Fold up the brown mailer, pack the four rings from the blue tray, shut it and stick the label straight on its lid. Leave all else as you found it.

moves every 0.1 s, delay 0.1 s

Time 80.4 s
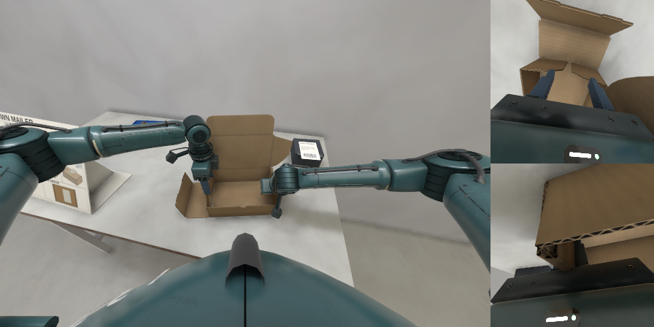C544 R528625344499587549400501496009e598554300 L471611339499600498498502600064e407544303 E500545

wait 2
R501520501
R501520501501500501508
R502520501 L500505501
R502520501501500500490 L500505501499500500497
R502520501501500500509 L500506501
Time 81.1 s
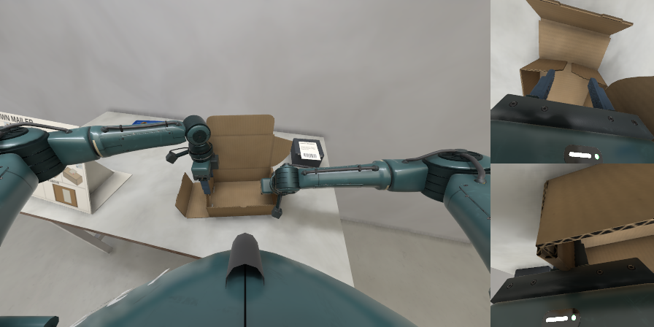C544 R529626344498587548400501496010e599554300 L471611339499600498498502600064e407544303 E500545

R502520501502500500490
R502521501502500500495 L499506501
R502521501502500500497
R502522501502500500495
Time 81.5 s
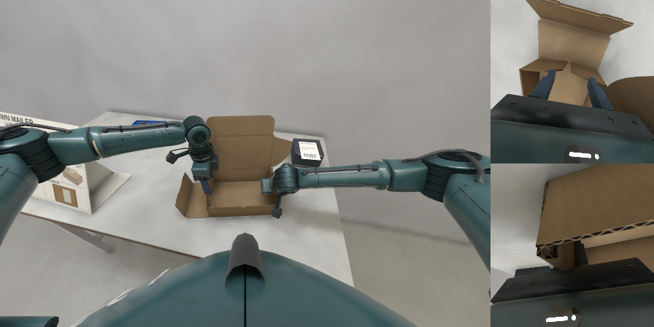C544 R529626344498588548400501496009e599554300 L471611339499600498498502600061e407544303 E500545

L500506501
R502522501502500500514
R502522501502500501497
hold
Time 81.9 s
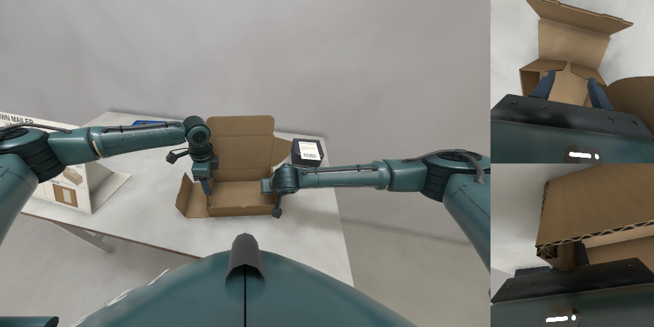C544 R528626344498588548400500495013e599554300 L471611339499600498498502600061e407544303 E500545

hold
hold
hold
R502522501502500500504
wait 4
R502521501e498507499 L499499501498499501500
R502520501 L498492500498496501514
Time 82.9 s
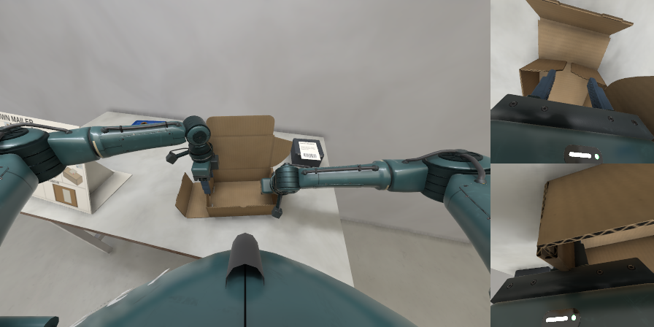C544 R529626344498588548400500496009e599554300 L470611339499600498497502600061e407544303 E500545

R502518501 L496485498499488500500
R502516501 L493483496501479500522
R502515501 L489488494501468500500e486492492
R502513501 L487494493501461500511e484495490
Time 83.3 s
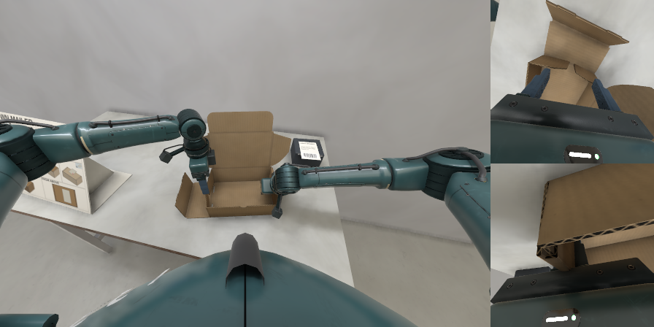C544 R529626344498588548400500495009e599553300 L468605337499600498476501597084e405542301 E500545

L487498495500459500500e485498490
L487499499500459499505e489500492
L488501502499460498500e488501491
L489502503499461498505e490502492
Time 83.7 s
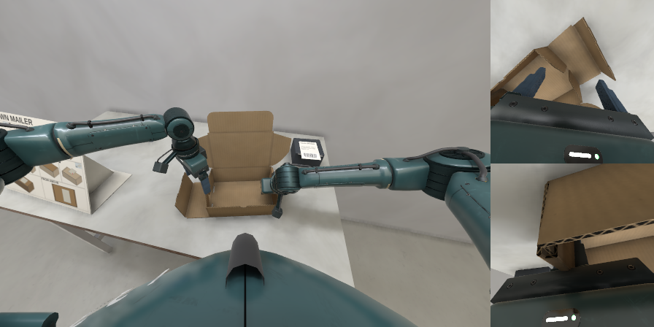C544 R529625344498588548400500495009e599553300 L463603335501600499426501567097e399540297 E500545

R502513502503500500500 L490501504498461498500e492503493
L491502504498461498505e492503493
L492509505499466498500e492504493
L494518504499472498500e495507495
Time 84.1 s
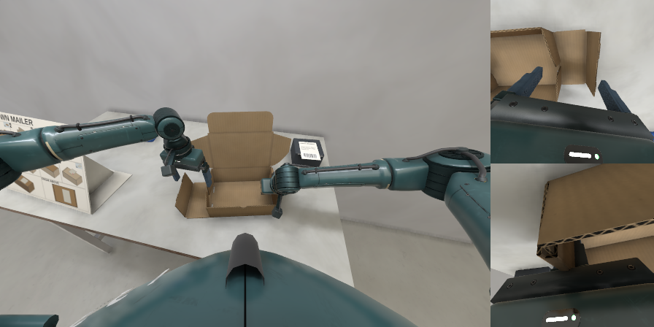C544 R529626344498588548400500495009e599553300 L458604336505600499401505513107e394542294 E500545

L499533503499482499500e501514499
L506544503500491499500e506519502
L509546502500497500500
L509540502
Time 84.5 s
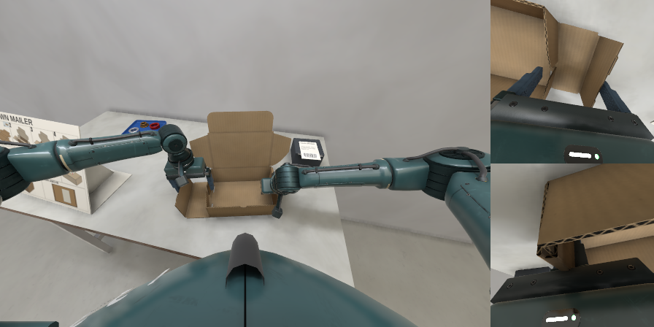C544 R529626344498588548400500495009e599553300 L459618337507600499400507495107e395546294 E500545

L509528501
L508517501
L507507502
L507501502
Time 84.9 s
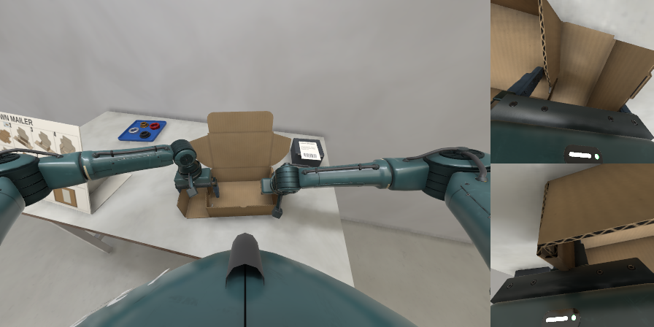C544 R529626344498588548400500495009e599553300 L462628337506600499400506495107e399552296 E500545

L506495501
L507489501500500498500
L508483501500500495500
L510478501500500492500
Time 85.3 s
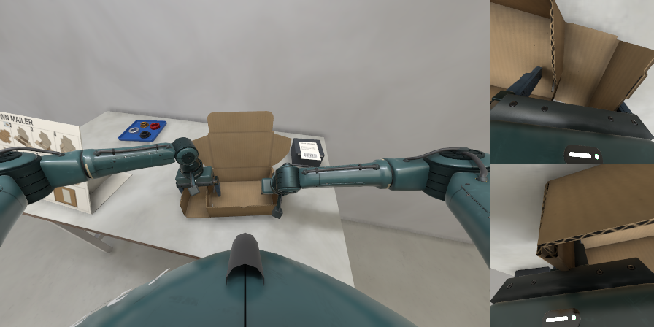C544 R529626344498588548400500495009e599553300 L464625337507600500400507495108e400552296 E500545

L514474501501501489500
L517471501501501486500e489492493
L521471502501501483500e490494493
L523474502500500483500e492497494
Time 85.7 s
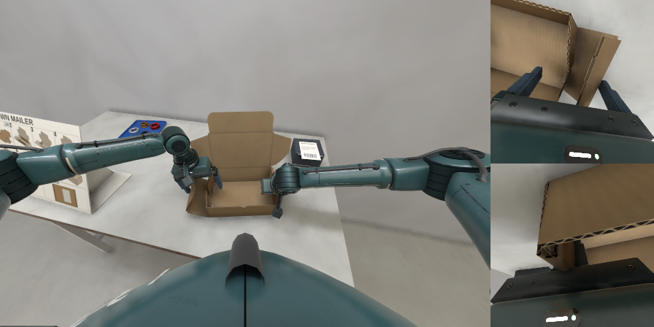C544 R529626344498588548400500495009e599553300 L467614337521598501402521495108e396549294 E500545

L519480502500500486500
L512488502500501490500
L498497501500501496500
L486504500500500501500
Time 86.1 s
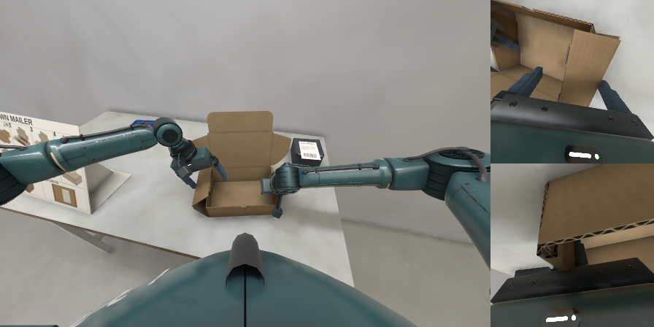C544 R529626344498588548400500495009e599553300 L472606337535594501406535495107e393548292 E500545

L479514500500500505500
L478523500500500507500
L482529500499500508500
L488530500499500507500
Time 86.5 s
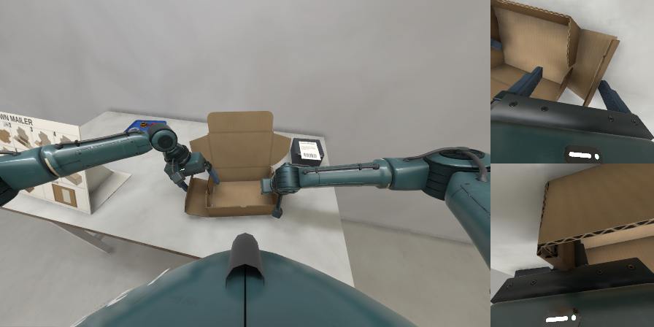C544 R529626344498588547400500495009e599553300 L464613337528596501404528495107e391548290 E500545

L494524501
L498516501500500502500
L500508501
hold
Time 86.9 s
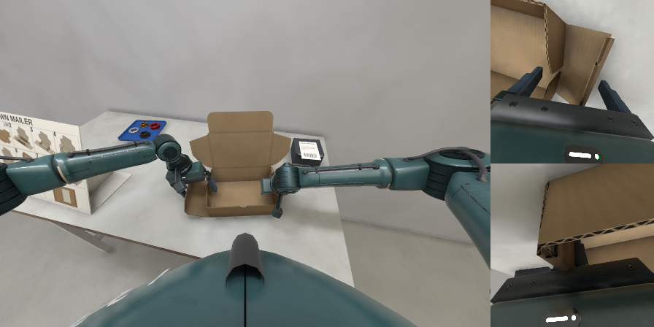C544 R529626344498588547400500495009e599553300 L462621337523597500403523495107e393552290 E500545

hold
L500501501
hold
L503501501500500502500
L507500501500500503500
L513493501
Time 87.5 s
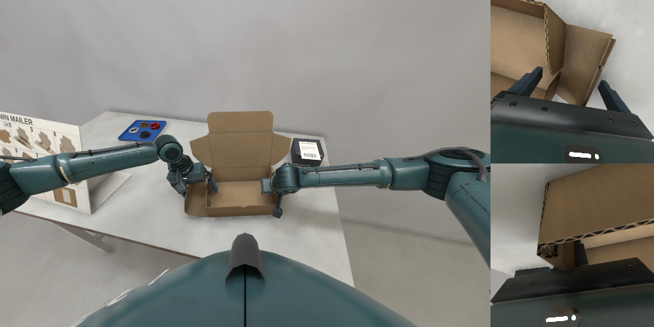C544 R529626344498588547400500495009e599553300 L463621337521598501402521495107e393552291 E500545

L517486501499500498500e507493508
L519479502500500493500
L522475502500500488500
L524477502500500485500
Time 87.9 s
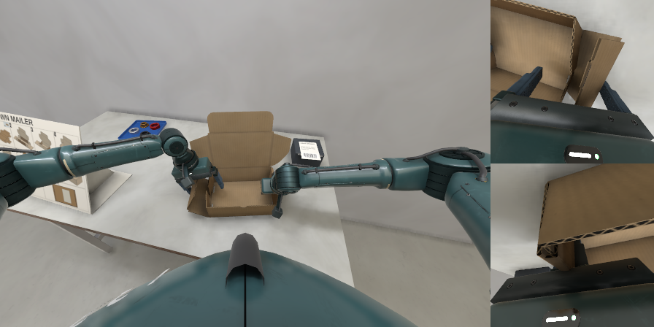C544 R529626344498588547400500495009e599553300 L470613337528596501404528495107e395550293 E500545

L524482502500500485500
L520488502501500486500
L515491502501500486497
L507495502500500487507
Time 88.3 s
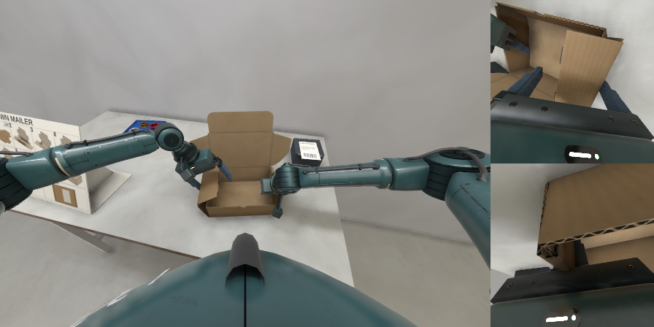C544 R529626344498588547400500495009e599553300 L478607337545589502411545496107e394551292 E500545

L501498502500500489490
L496501502500500493488
L495503501500500496475
L494505501
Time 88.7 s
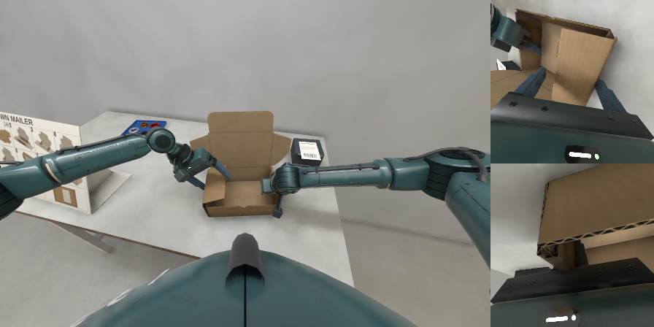C544 R529626344498588547400500495009e599553300 L478606337556583502417556496090e391553288 E500545

L495506501500500501480
L496508501501500507500
L498508502503499513488
L499509502504499519500
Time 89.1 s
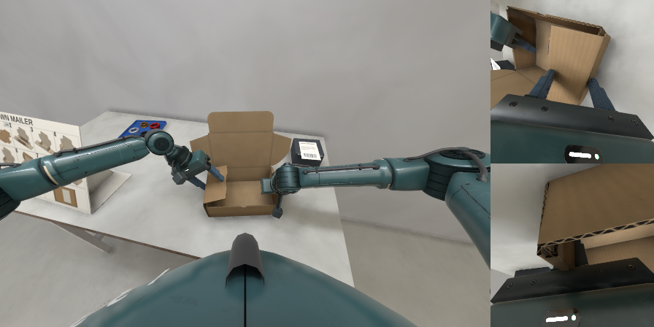C544 R529626344498588547400500495009e599553300 L476609337549587504413549497059e391553288 E500545

L500509503505499523494e519487522
L499510504507498525500e523485524
L498510505509497525494e526489523
L497511505510497522500
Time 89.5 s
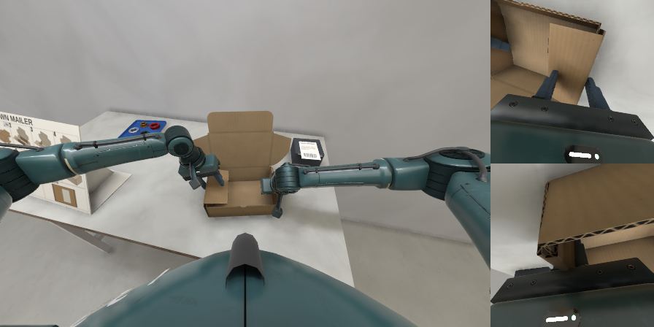C544 R529626344498588547400500495009e599553300 L475612338521597512402522497049e397549295 E500545

L496513506512497517491
L495514506514497511500
L496515505514499506490
L496516504513499503500
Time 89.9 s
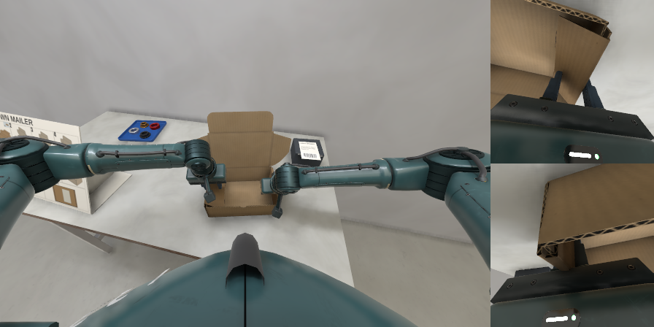C544 R529626344498588547400500495009e599553300 L474616340500595530400501495034e404548300 E500545

L496515504512500501490
L494514504510500501491
L494515504507500501490
L495514503504499501490
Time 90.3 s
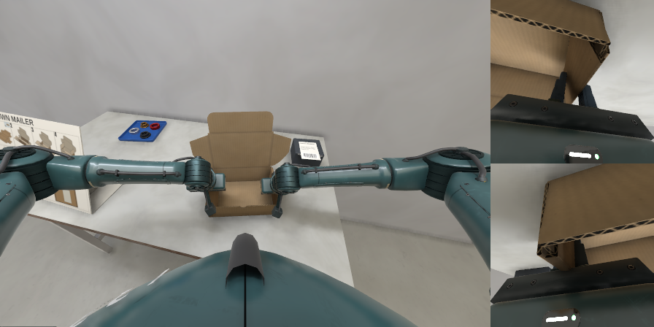C544 R529626344498588547400500495009e599553300 L472620341498588547400500495020e403552299 E500545

L495513502502499501490
L497512502501500500500
L498513502500500500496
L498514502
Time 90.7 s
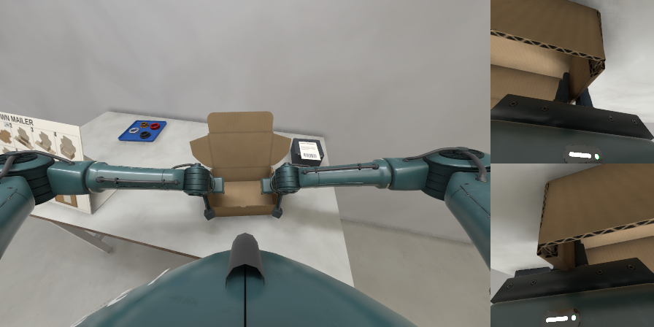C544 R529626344498588547400500495009e599553300 L471622341498586550400500495011e402553298 E500545

L499517501
L499518501
L499519500
L500520500e504505501
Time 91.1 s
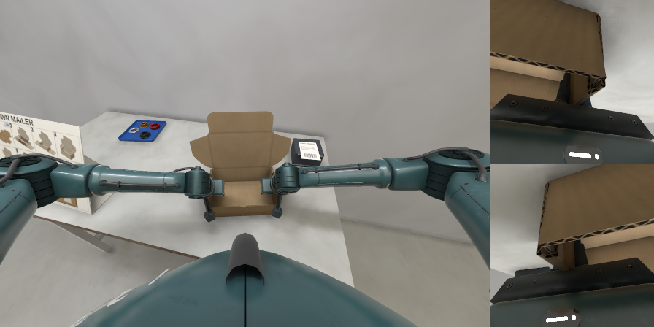C544 R529626344498588547400500495009e599553300 L471624342498586551400500495010e403555298 E500545

L500523500
L499523501
L499523501
hold
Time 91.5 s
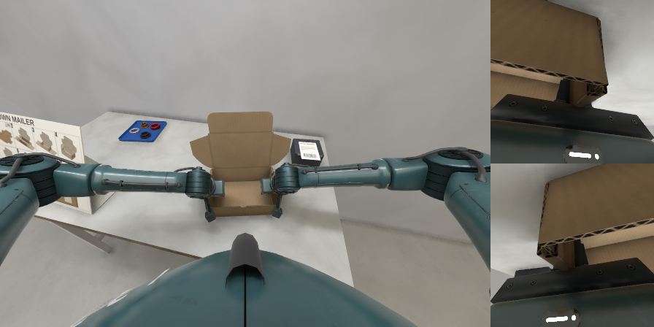C544 R529626344498588547400500495009e598553301 L471626342497587549400500494010e403555298 E500545

hold
hold
L499519502
L499516502502501500506
L499509502
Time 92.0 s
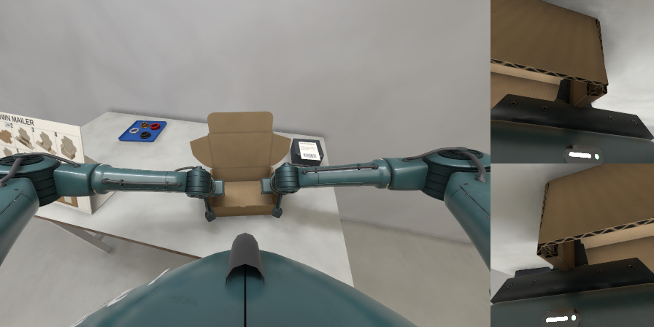C544 R529626344498588547400500495009e598553301 L471626341497588548400500494011e403555298 E500545

L499500501502500501513
L500485498
L501468496
L501455496502503500500e490477499
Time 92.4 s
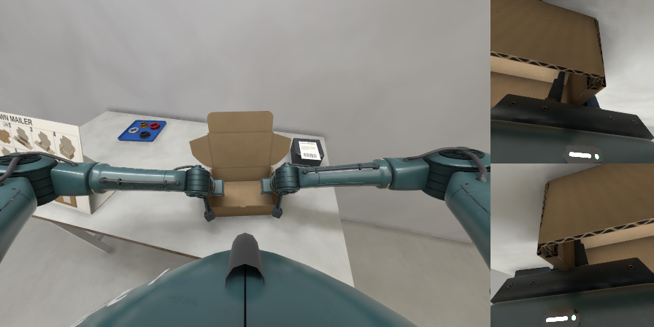C544 R529626344498588547400500495009e599553300 L471621340497588548400500495028e402552297 E500545

L501450497500508500505e488469498
L500449504497518500500
L498451511495528501507
L496451514494536501500
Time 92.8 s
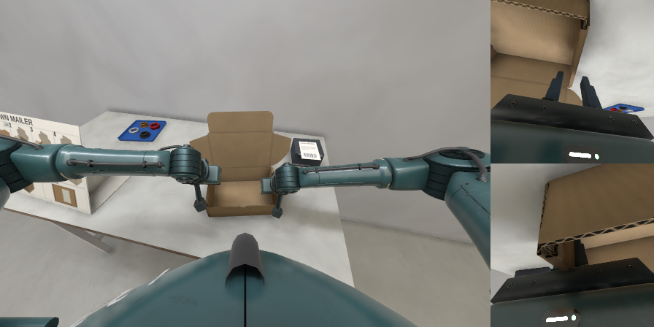C544 R529626344498588547400500495009e599553300 L471603339503588548400500507033e397542296 E500545

L496449512494541501500
L496448511494543501500
L496450512494544501500
L497457518493544501500
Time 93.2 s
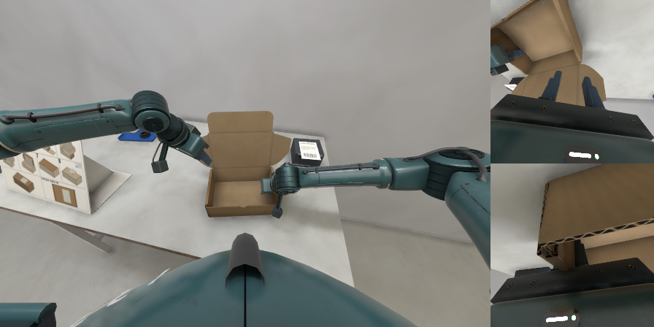C544 R529626344498588547400500495009e599553300 L469582343524592532419501559040e390531290 E500545

L497465526493543501500
L500477533494540501500
L504487537495536501500e544494532
L515495531496527501500e547493529
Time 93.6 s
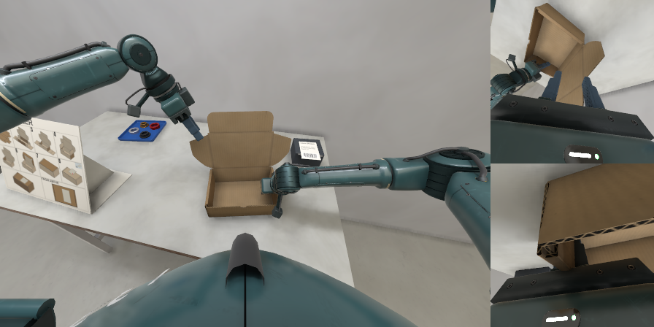C544 R529626344498588547400500495009e599553300 L468566353535594505466507594040e398528297 E500545

L525497522498517501500
L529500513499508501500
L527501507500503500460
L518503503
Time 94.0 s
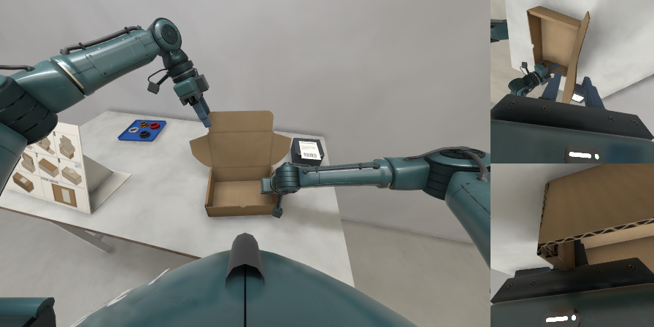C544 R529625344498588547400500495009e599553300 L477563362534594491494512599040e416525306 E500545

L509503502
hold
hold
hold
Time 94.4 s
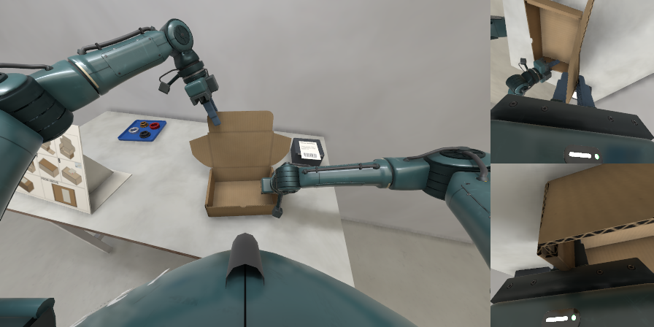C544 R529625344498588547400500495009e599553300 L482564362534594491495511599013e419526308 E500545

hold
L500502501504500501500
L500502501510500501500
L499503501518499502500
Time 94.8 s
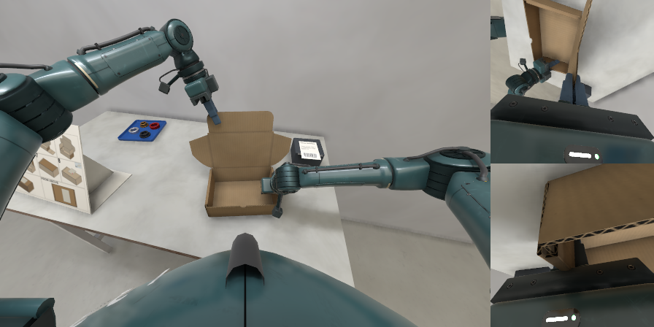C544 R529625344498588547400500495009e599553300 L482564362534594495495507600002e416525307 E500545

L499504501524499502500
L499505501529499502500e468497483
L499507503531499503500
L499509505532499503500
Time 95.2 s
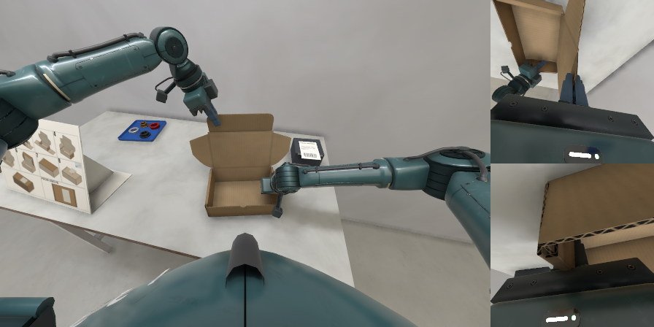C544 R529626344498588547400500495009e599553300 L482564362532591528495472596002e403525300 E500545

L499511507532499502500
L498512507531499502500
L498513507531500502500
L498514508530500502500
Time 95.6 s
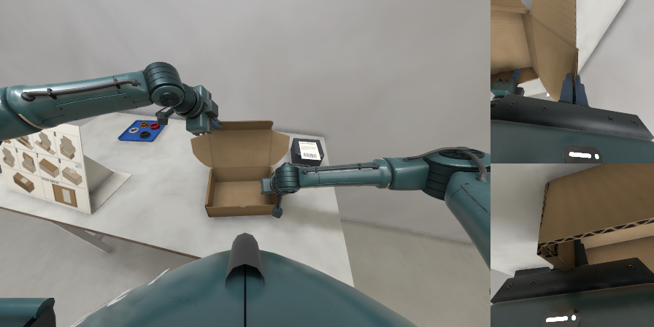C544 R528626344498588547400500495009e599553300 L482567363530569566496432573002e396531295 E500545

L498514508530500502500
L498514507528499502500
L498512505523499502500
L498507503
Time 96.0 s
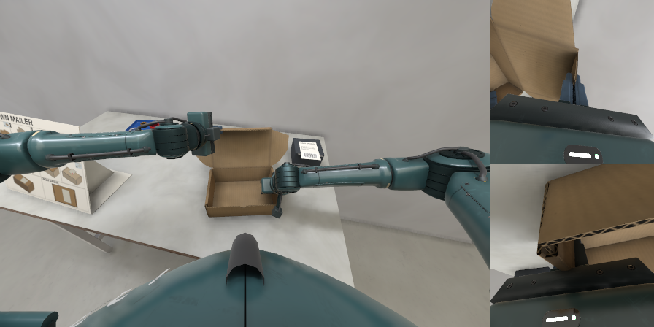C544 R529626344498588547400500495009e599553300 L482571365529536589498408538002e394544293 E500545

L499502502498499500500
L498497499484499500500e500477503
L498492495474499499500
L499491493471499499500
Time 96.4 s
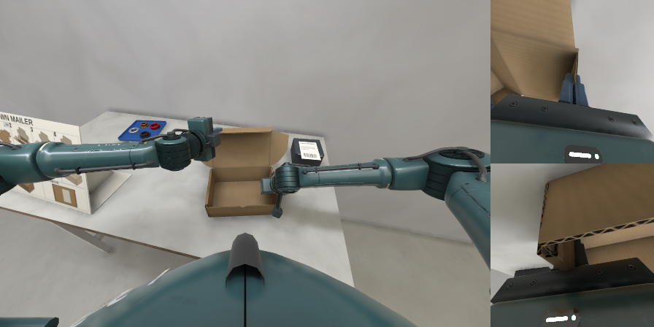C544 R529626344498588547400500495009e599553300 L482571364529539587498409541002e394541294 E500545

R502512501 L499492493474499499533
R502510501 L496494494482499499500
R502506501503500500514 L491495495490499499500
R502498500503500500509 L480494495
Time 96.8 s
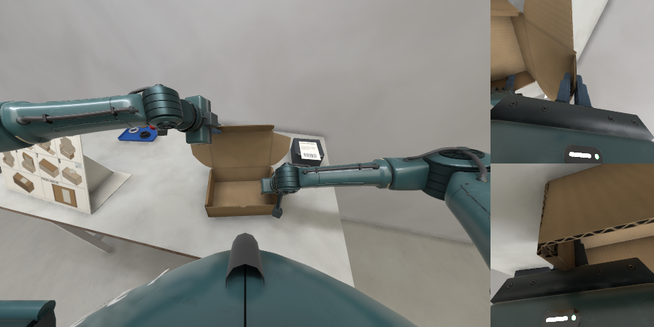C544 R529626343498588547400500495009e599553300 L481567359530568567497431572018e394529293 E500545

R502488499503500500519 L470492493e477495477
R501473496 L468492492e477495475
R500459492 L473494492
R500458491 L483497496
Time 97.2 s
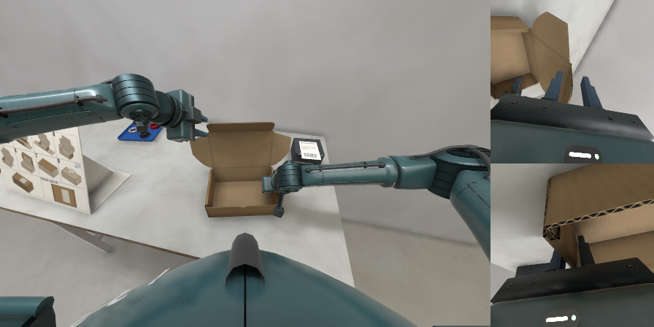C544 R529620342498587549400500495027e600551299 L471564356530569566496432573035e387528286 E500545

R500464492e505481500 L493499499
R500476495
R500488497
hold
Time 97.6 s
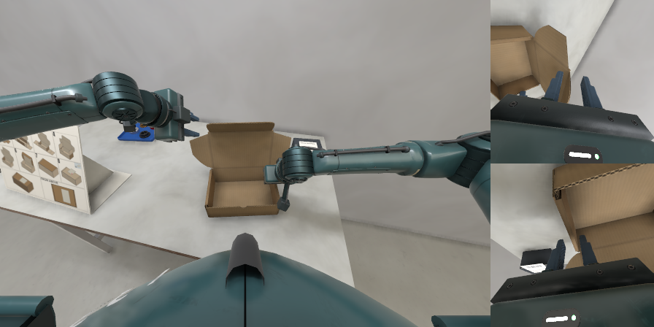C544 R529605339498587550400500495028e603543299 L466563355530569566496432573035e384528282 E500545

hold
hold
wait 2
R500500499 L500500499
hold
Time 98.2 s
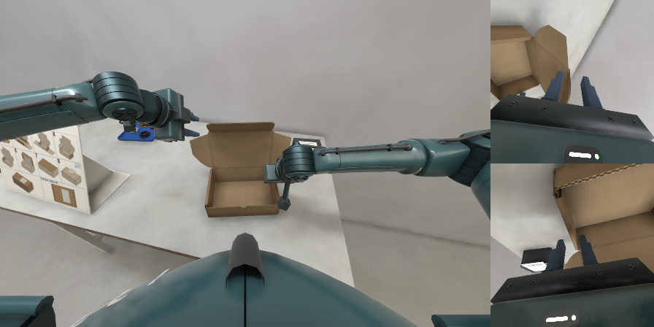C544 R529604338498587550400500495028e603543299 L466563355529569566496432573035e384528282 E500545

hold
hold
R508495499 L500491500
R518488497500500500540 L500480500
R531478494500500500540 L501465500
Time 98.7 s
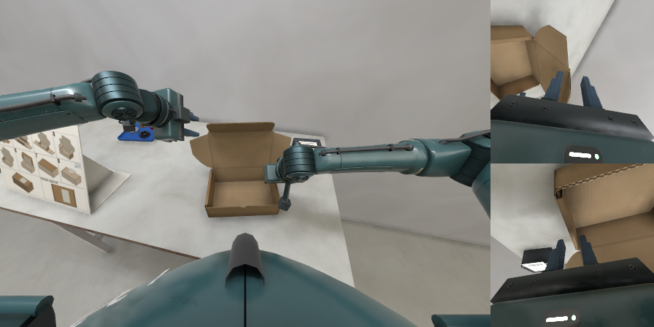C544 R530604338498587549400500495028e604542298 L466562355529569566496432573035e384527282 E500545

R541470492500500500540 L501457500
R546467491500500500537e540479462 L501461500
R544468491 L501473500
R533477493 L500487500
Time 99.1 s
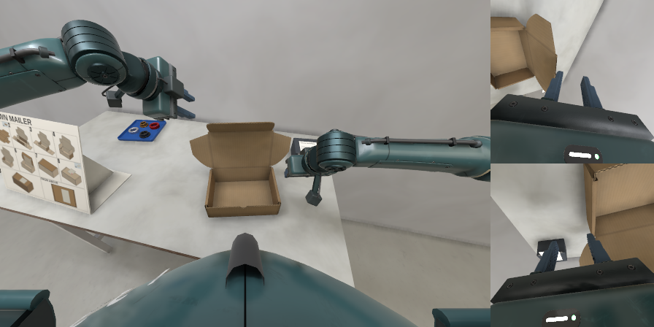C544 R545592335497587550400500495059e618536286 L466547355529569566496432573035e385522282 E500545

R521486496
R509494498
hold
hold
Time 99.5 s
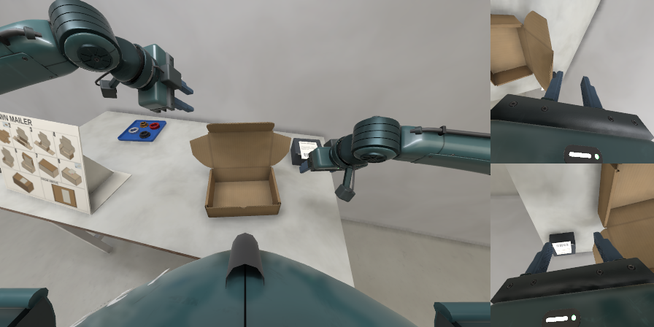C544 R555585333497587550400500495078e626533276 L467543355529569566496432573035e386520283 E500545

hold
B499500503
B494501512
R500500500 L500500500 B487502526
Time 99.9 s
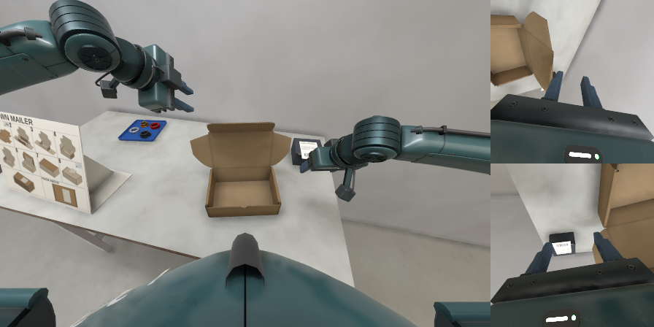C544 R555585333498587550400500495078e626533275 L466543355529569566496432573035e386520283 E500545

B480503540
B475504553
B470504563
B466504570
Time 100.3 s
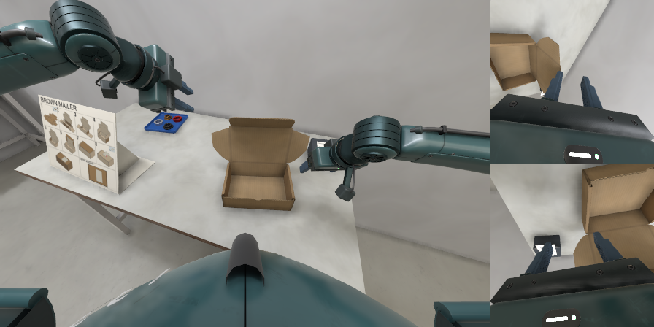C544 R555585333498587549400500495078e627533274 L467543355529569566496432573035e387520287 E500545

B463504575
B462505578
B463505578
B464504575
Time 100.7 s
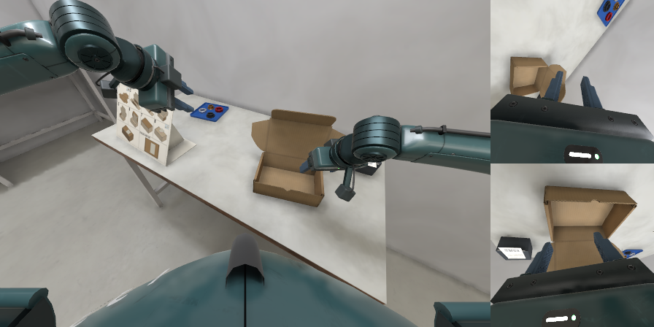C544 R555585333498587550400500495078e627533274 L467543355530569566496432573035e388520288 E500545

B467504569
B471504561
B476503550
B482502538
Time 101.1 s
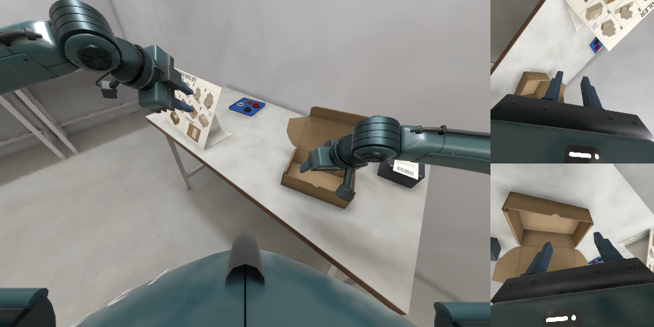C544 R555585333498587550400500495078e627533275 L467543355530569566496432573035e387520286 E500545

B489502524
B495501511
hold
hold
